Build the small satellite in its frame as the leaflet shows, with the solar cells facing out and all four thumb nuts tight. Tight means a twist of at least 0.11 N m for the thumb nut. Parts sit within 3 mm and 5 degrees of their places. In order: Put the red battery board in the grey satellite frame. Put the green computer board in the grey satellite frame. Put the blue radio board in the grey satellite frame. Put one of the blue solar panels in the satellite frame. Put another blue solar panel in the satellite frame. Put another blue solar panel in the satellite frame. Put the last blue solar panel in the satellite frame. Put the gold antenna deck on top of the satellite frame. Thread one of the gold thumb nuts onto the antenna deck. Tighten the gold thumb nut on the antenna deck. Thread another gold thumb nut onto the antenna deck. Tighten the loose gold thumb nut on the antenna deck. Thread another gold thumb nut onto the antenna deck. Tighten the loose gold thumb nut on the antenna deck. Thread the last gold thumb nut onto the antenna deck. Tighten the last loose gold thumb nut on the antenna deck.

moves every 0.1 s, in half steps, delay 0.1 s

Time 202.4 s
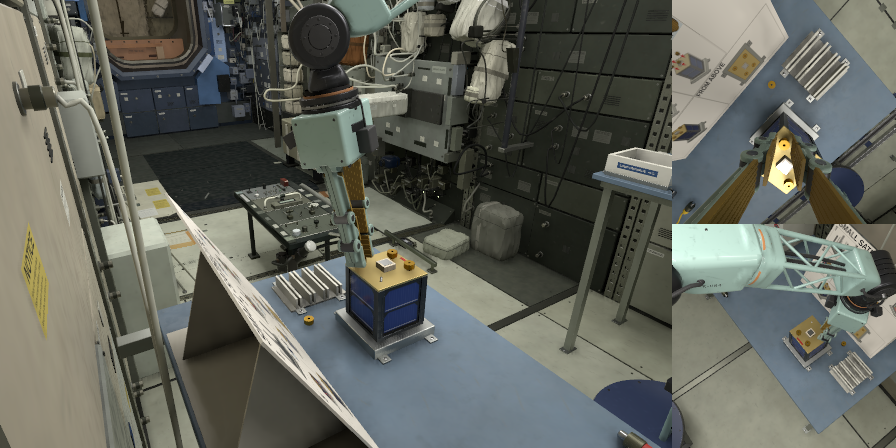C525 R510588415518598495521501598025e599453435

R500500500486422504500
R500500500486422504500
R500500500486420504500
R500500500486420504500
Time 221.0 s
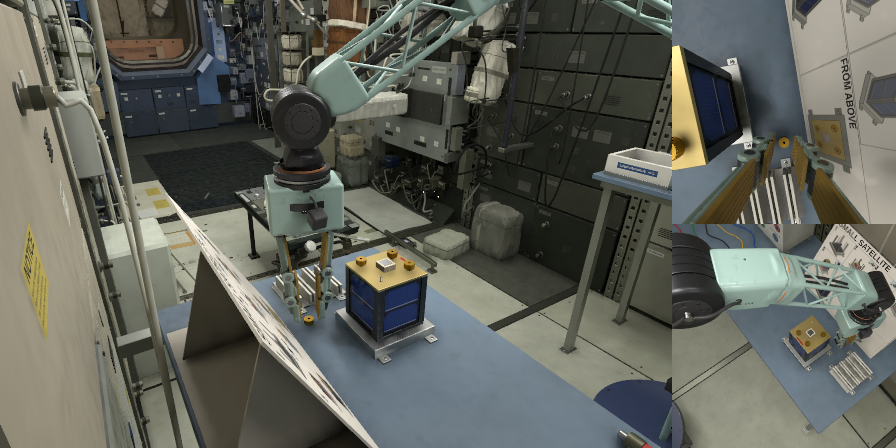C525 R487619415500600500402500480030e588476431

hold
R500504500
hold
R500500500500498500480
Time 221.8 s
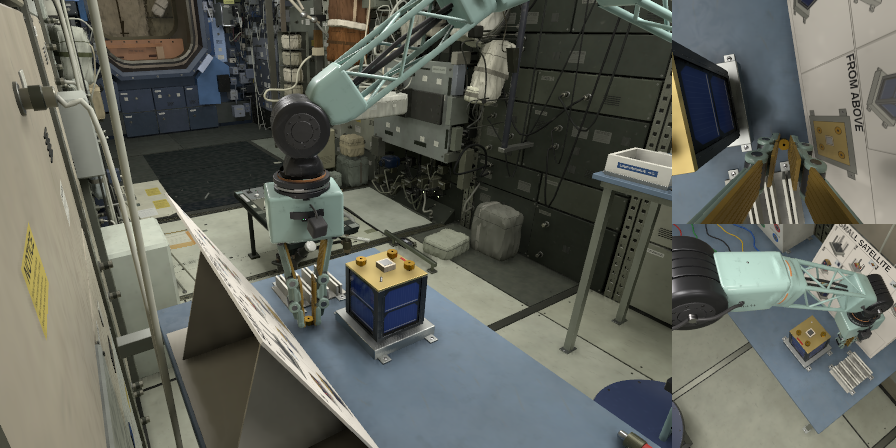C525 R487620415500600500402500479016e588476431

hold
R500500500500500500494
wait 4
R502476500500496500500
R504448499500490500500
R512418496500472500500
R519406491500454500500
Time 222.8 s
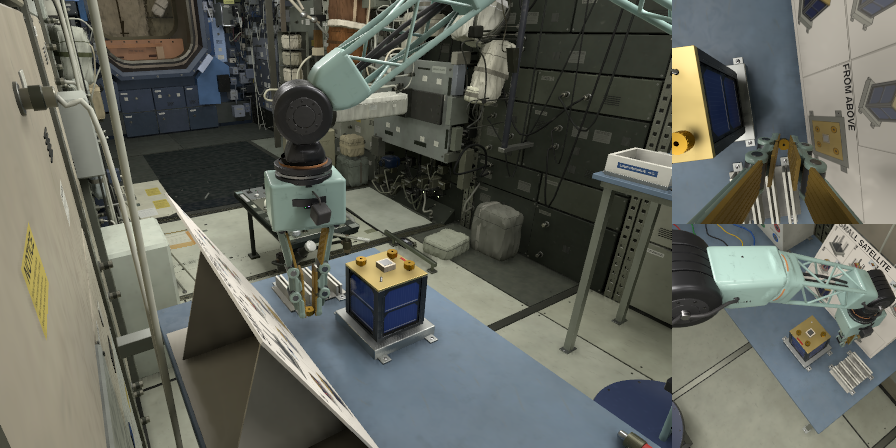C525 R488610415499600500405499469016e591469431

R525398489500444498500
R525398489499442496500
R529402488501440496500
R536404485501436496500
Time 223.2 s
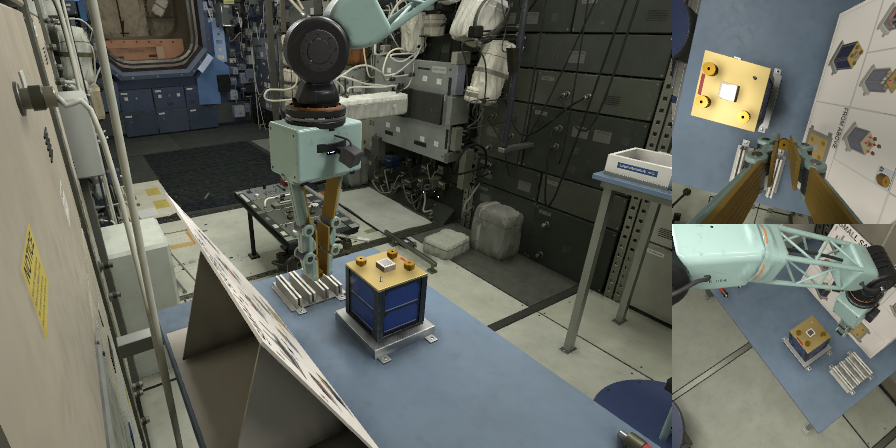C525 R494588412498600500428499431016e600452431

R552420479501434496500
R567446473501434496500
R578484468502438498500
R580514465500444498500
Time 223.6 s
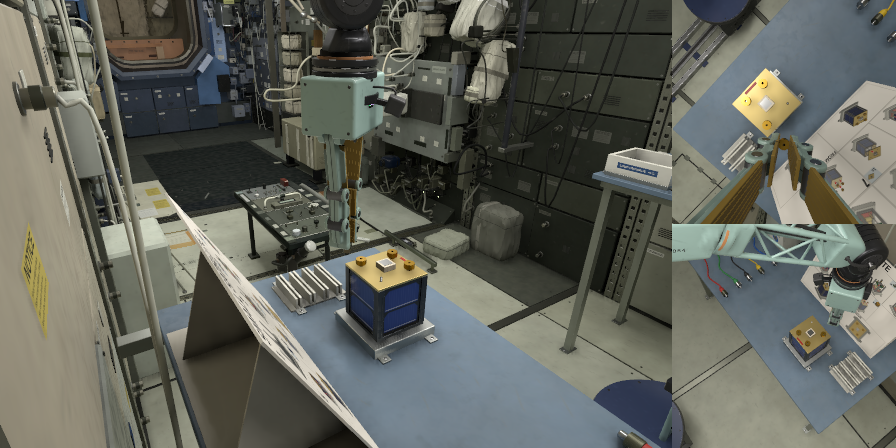C525 R510577406498600500474499403016e611437428

R565534471499456496500
R544536482499470496500
R523532491499484496500
R510528497499494496500
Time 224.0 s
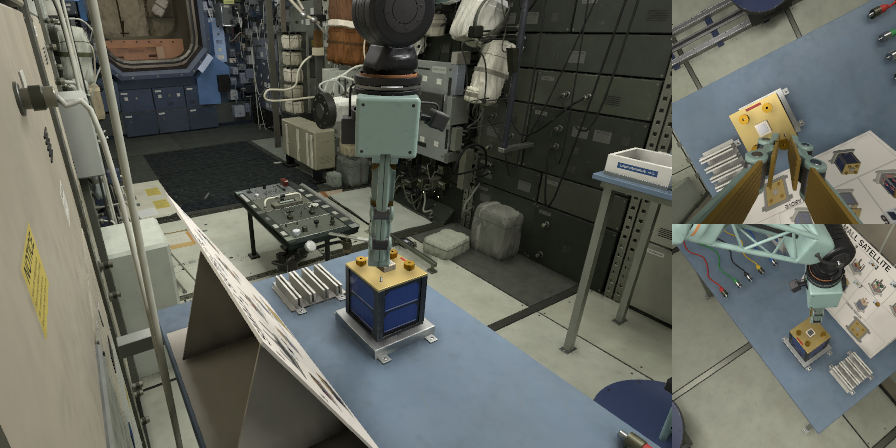C525 R518583402499600500494500400016e615434425

R502516500500498498500
hold
hold
hold
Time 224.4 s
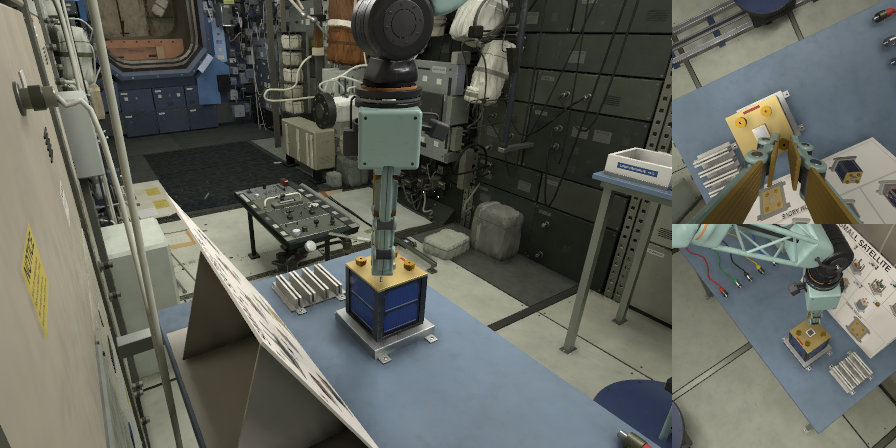C525 R518585402500600500495500400016e614435425

R500504500
R500506498
R500508498
R500508500
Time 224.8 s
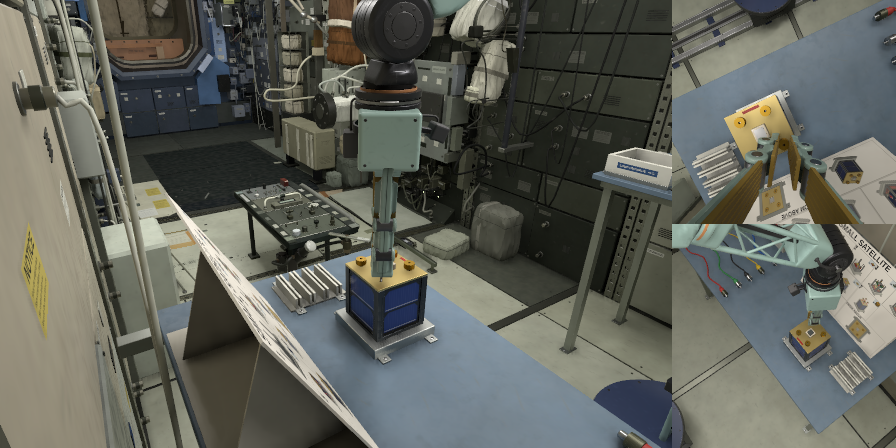C525 R518587402500600500495500400016e613436425

R500510500
R500512500
R500508500
R500504500
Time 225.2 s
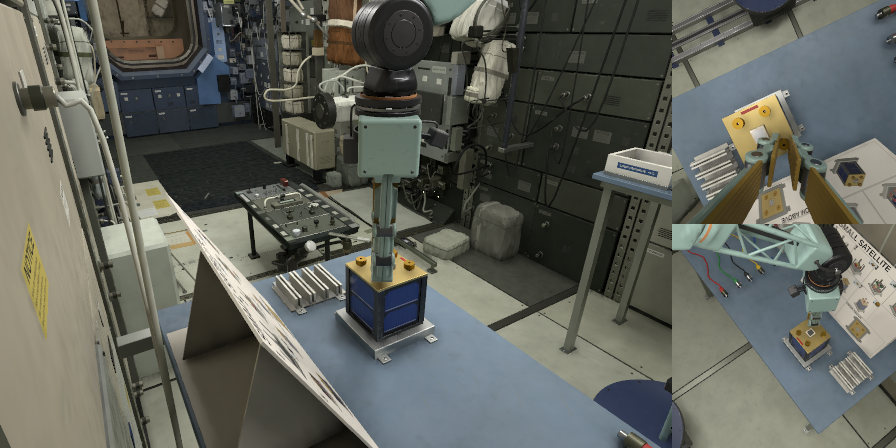C525 R518588402500600500495500400016e613436425

hold
hold
R498502498508504497506
R498500496516510496500
R498500496520516495500
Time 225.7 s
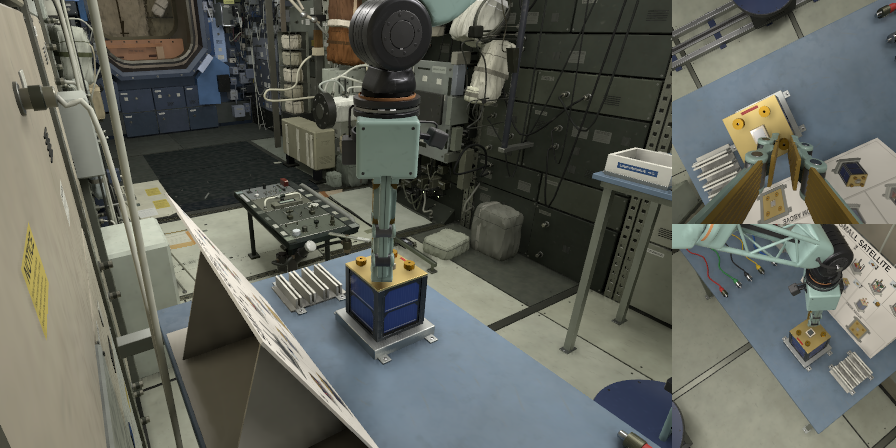C525 R518588402503600506491506401016e611439422

R499500496518520500500
R499502496514526502500
R499502496511536505500
R498502498507554507500
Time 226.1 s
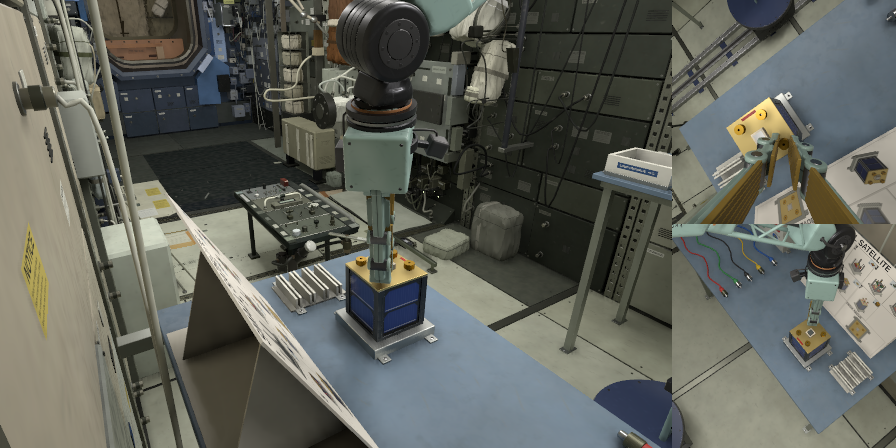C525 R518588401505598518466518408016e610443416

R498502500504570512500
R500502500504576516500
R500502500504578516500
R500502498504580514500
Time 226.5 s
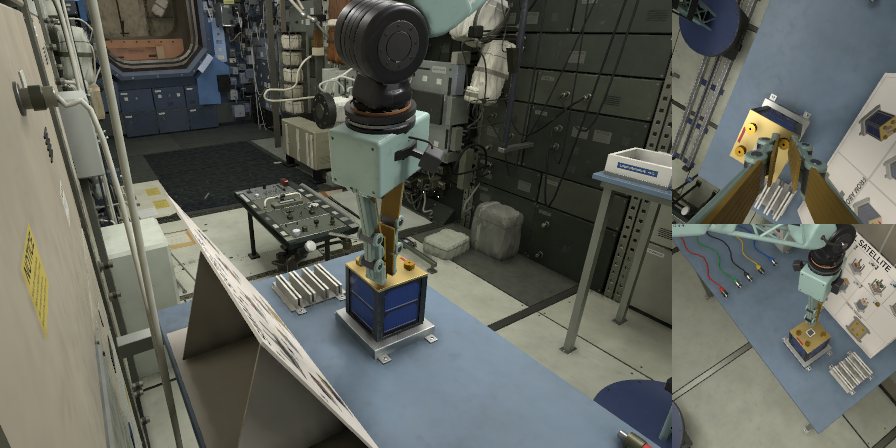C525 R518588401505598517419514443016e610443416

R498502498504580514500
R500502498506578513500
R500502498504578514500
R500502498504578514500
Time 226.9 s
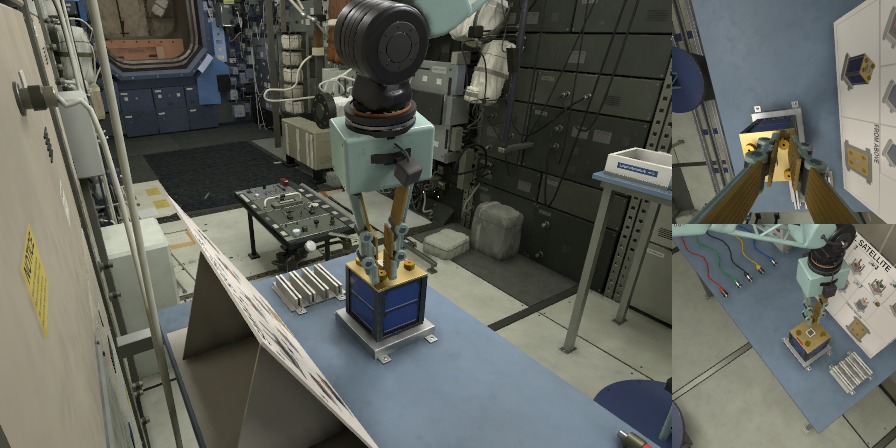C525 R518588401506598518400506500016e609444416

R500500500504578516500
R498500500504578516500
R498500500504578514500
R500500498504578514500
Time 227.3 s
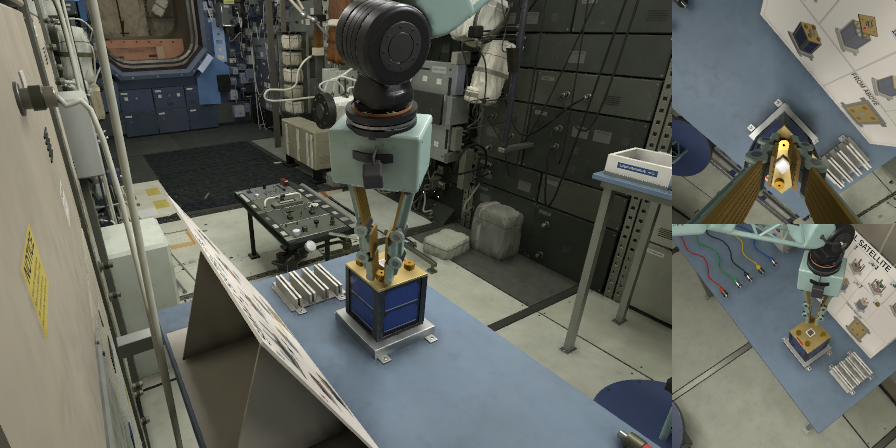C525 R518588401506598517418495556016e609444416

R500500498504578514500
R500500500504578516500
R500500500504578514500
R500500500506578513500
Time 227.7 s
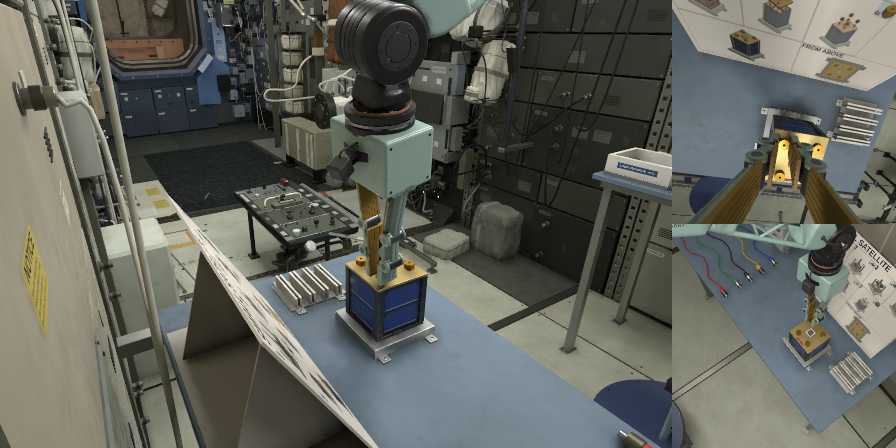C525 R518588401506598517465486593016e609444416

R500500498506578513500
R500500498504578516500
R500500500504578516500
R500500500504578514500
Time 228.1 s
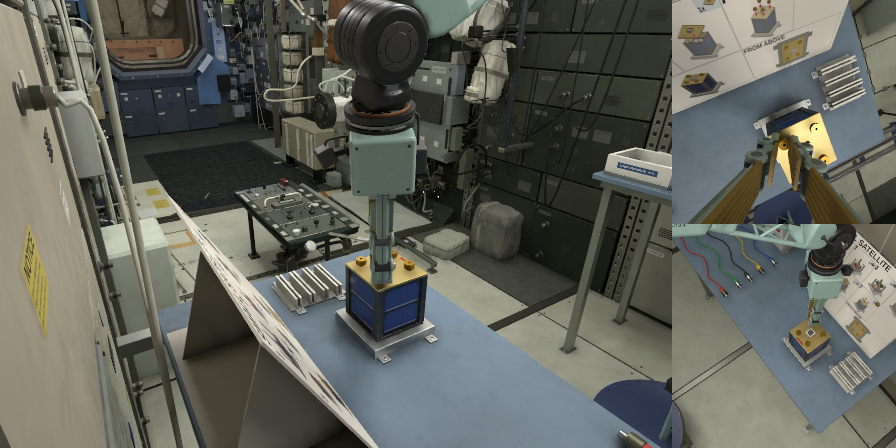C525 R518588401505598517518482597016e610443416

R500500498504578514500
R500500498504578514500
R500500498504578516500
R500500498504578514500
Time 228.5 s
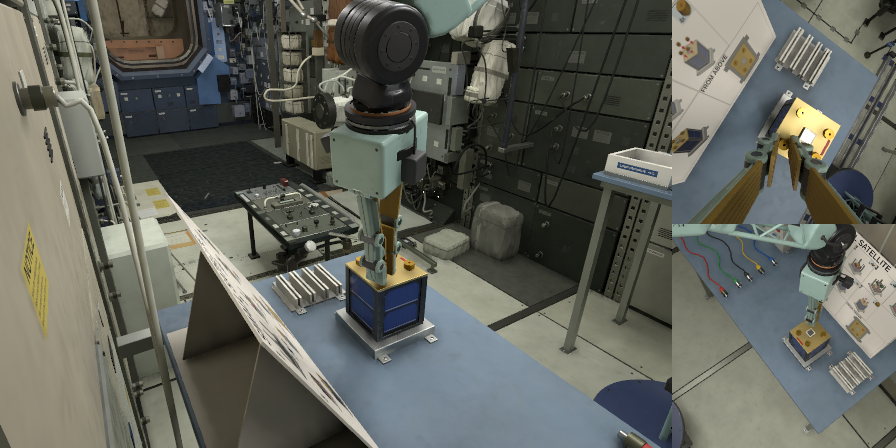C525 R518588401505598518571484568016e610443416

R500500498504578514500
R500502498504578514500
R500502498504578514500
R500502498504578514500
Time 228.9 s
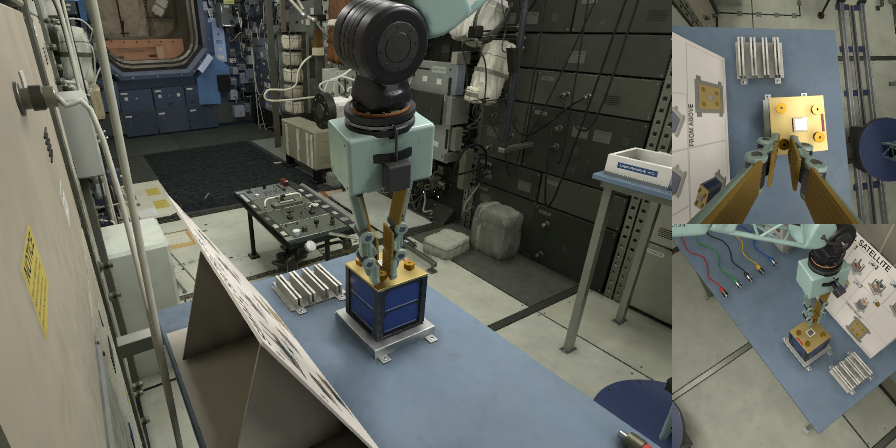C525 R518588401506598518599493508016e609444416

R500500498504578516500
R500500498504578516500
R500500498504578516500
R498502498504578514500
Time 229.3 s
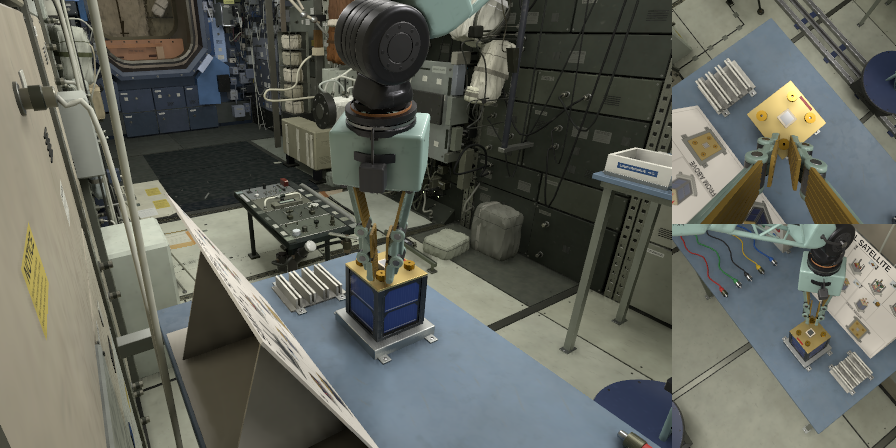C525 R518588401506598518586504450016e610444416

R500500498504578514500
R500500500502576516500
R500500500502550512500
R500500500501518504500
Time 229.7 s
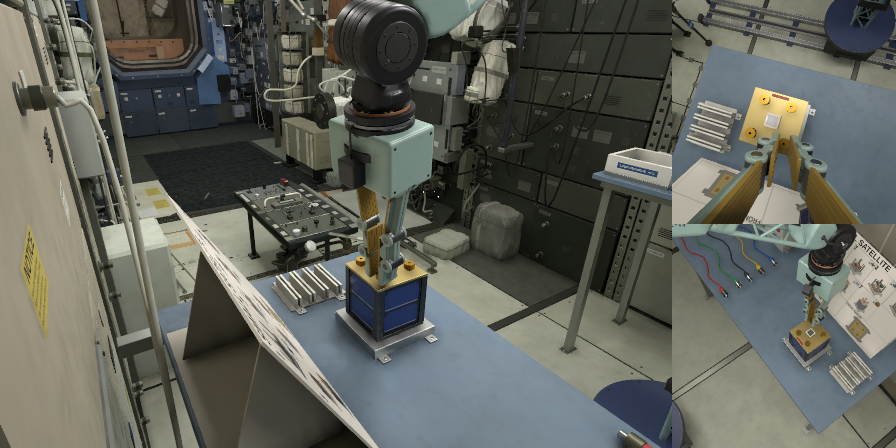C525 R518588401505598517556511418016e610443416

hold
hold
R500500498500500502510
R500500498500500500509
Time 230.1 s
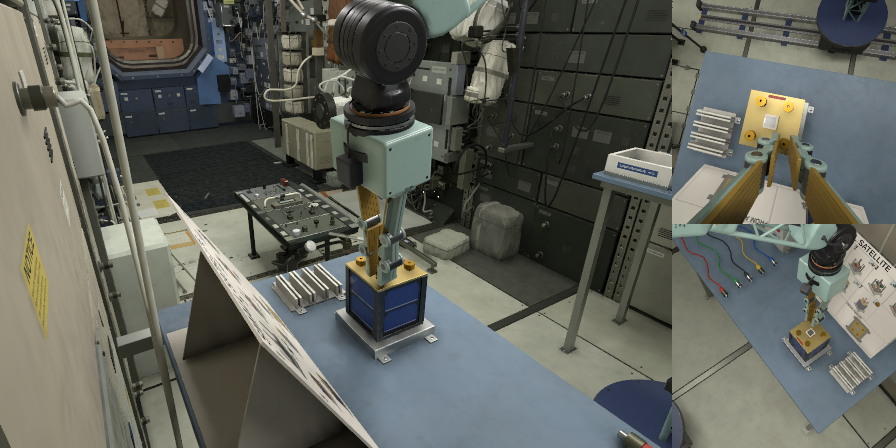C525 R518588401505598517555512417023e610444416

hold
hold
R500500502500488498500
R500500500499456492500
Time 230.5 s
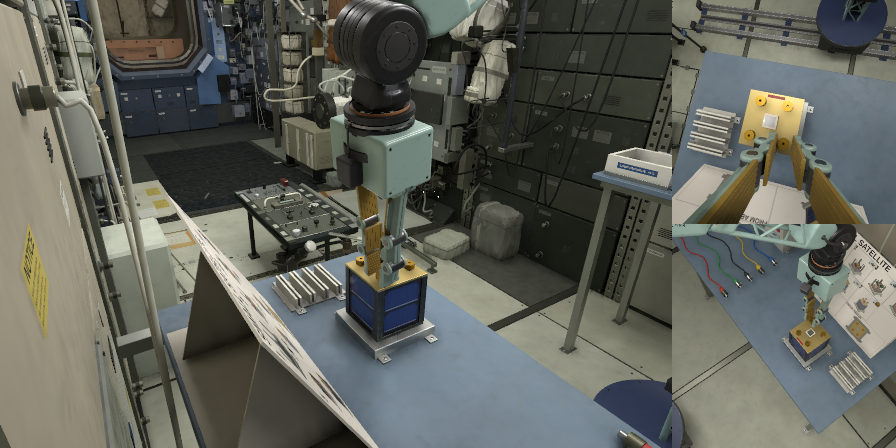C525 R518588401506598517562510422025e609444416

R500498500496430488500
R500498500494420487500
R500500502496420486500
R500502500496420486500
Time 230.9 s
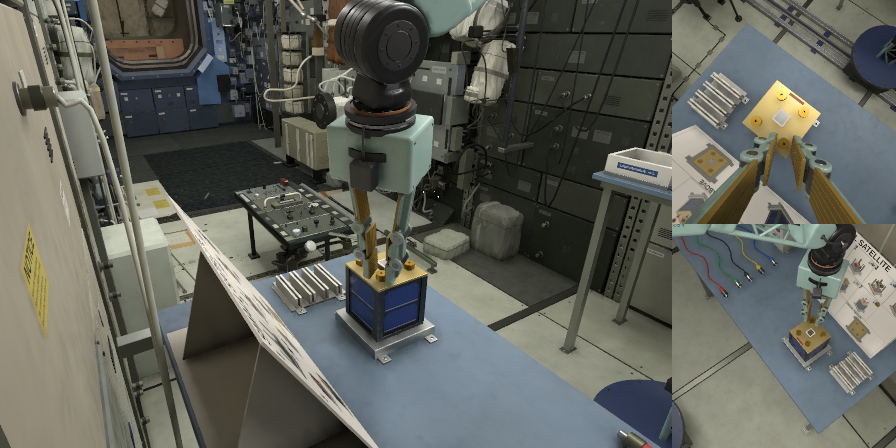C525 R518588401505598518593502464025e610444416

R500500498496420484500
R500498500496420484500
R500500500496422486500
R500500500494422487500
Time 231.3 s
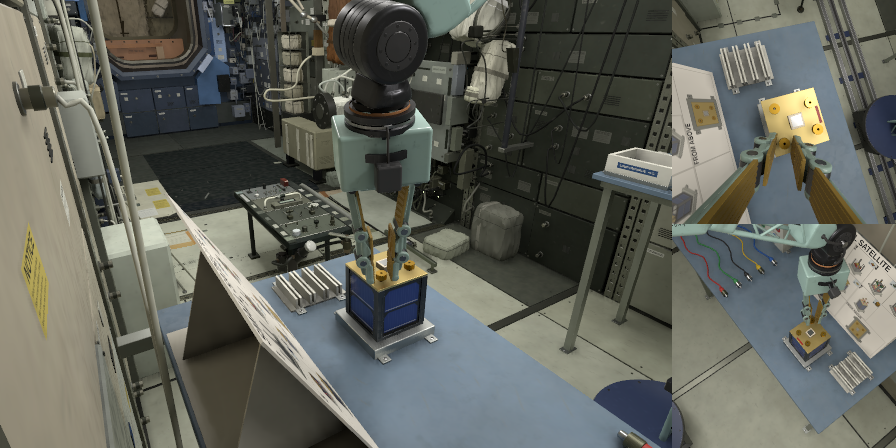C525 R518588401505598518597490524025e610444416

R500500500494420485500
R500500500496420484500
R500500500496420486500
R500500500496420486500
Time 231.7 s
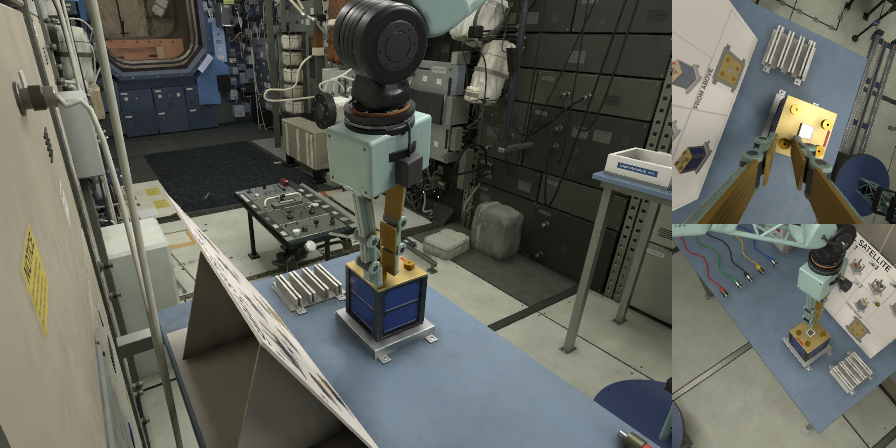C525 R518588401505598518563483576025e610444416

R500500500496422486500
R500500500496422486500
R500500500496420484500
R500500500496420484500
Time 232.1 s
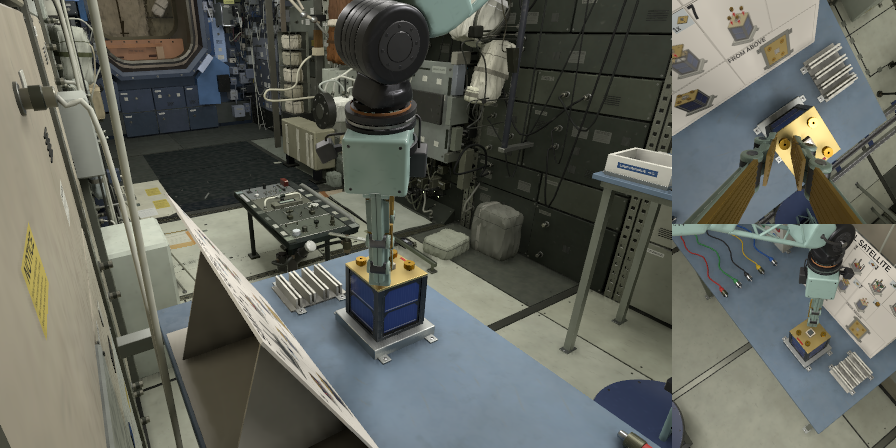C525 R518588401506598518498482598025e610444416

R500502500494420487500
R500500500494422487500
R500500500496420486500
R500500500496420486500
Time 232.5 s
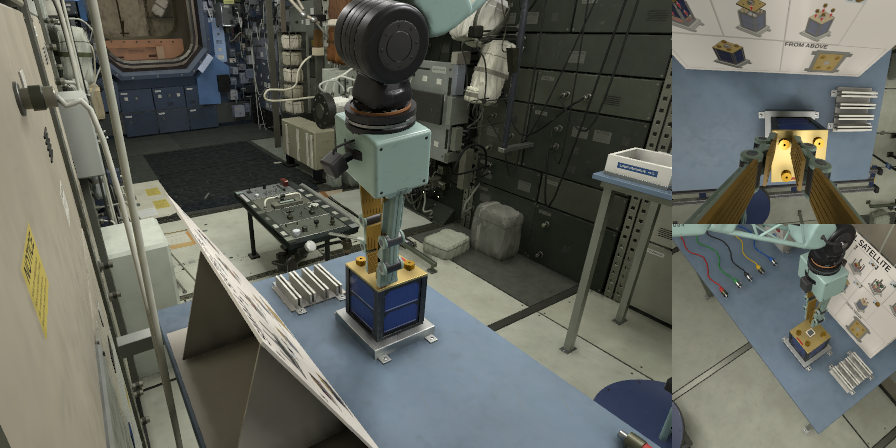C525 R518588401505598517447488584025e610444416

R500498500496420486500
R498500502496422484500
R500502500496422484500
R500500500496420486500
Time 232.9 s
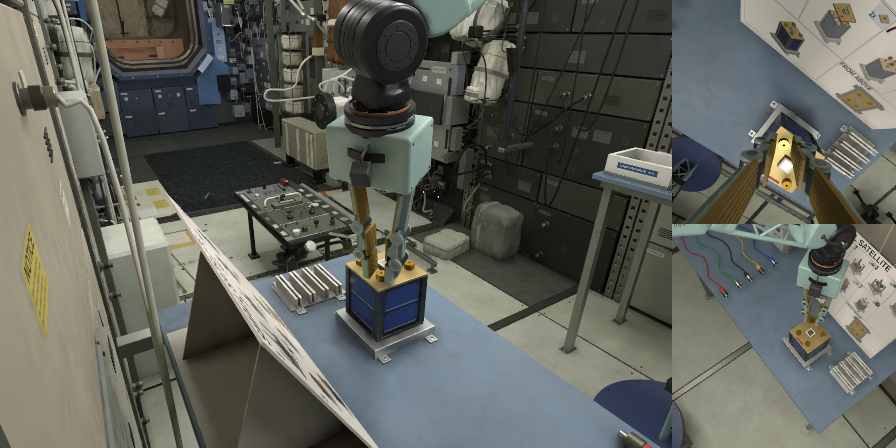C525 R518588401506598518405500531025e609444416

R500498500496420486500
R500500500496420486500
R500502500494420485500
R500500500494420485500
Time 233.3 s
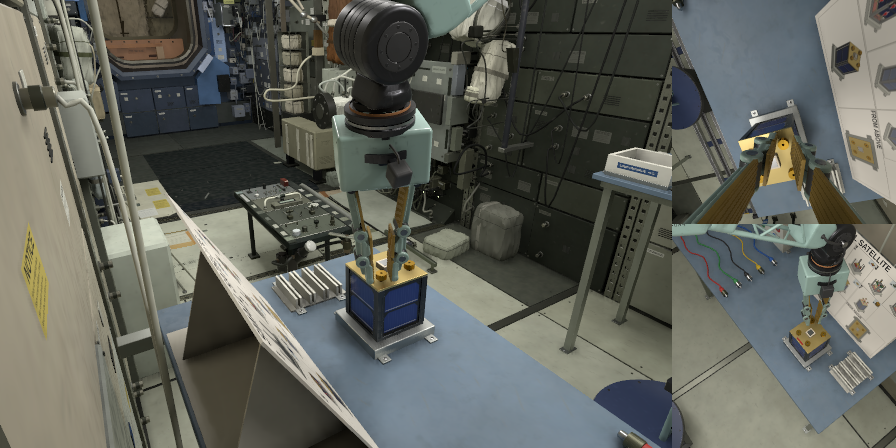C525 R518588401506598517405511470025e609444416

R500500500496420486500
R500500500496422486500
R500500500496422486500
R500502500496420486500
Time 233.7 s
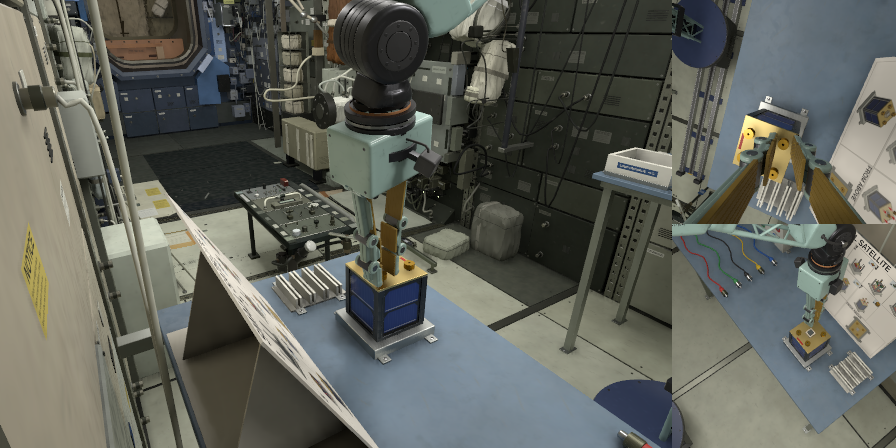C525 R518588401505598518441518421025e609444416

R502500500494420487500
R500500500496428486500
R498500502497458492500
hold
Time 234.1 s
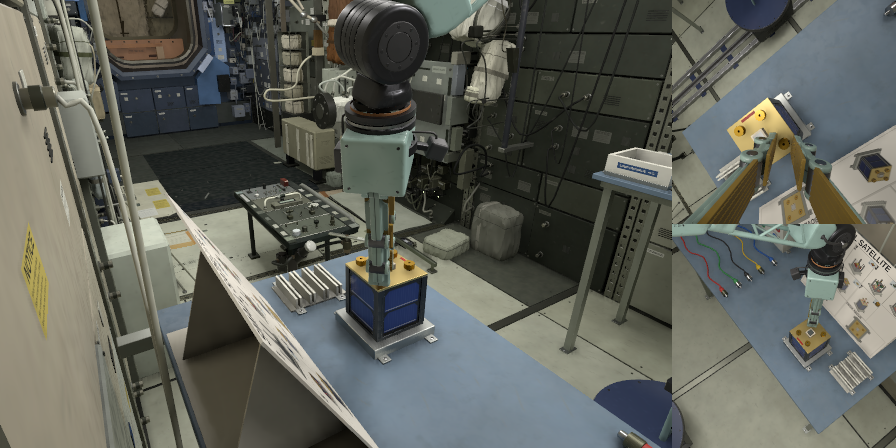C525 R518589401505598518480518404025e610444416

R502500502500500500500
R500500498500500500488
R500500498
hold
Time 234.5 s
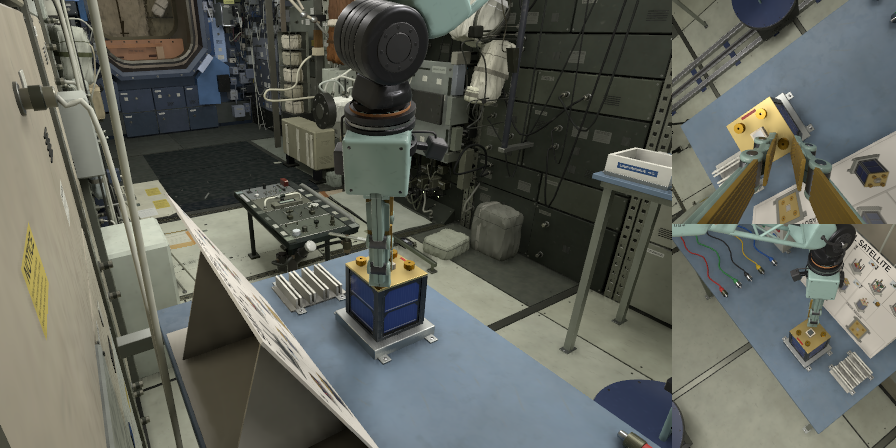C525 R518588401505598517481518404020e610444416

hold
hold
hold
R500502500502508502496
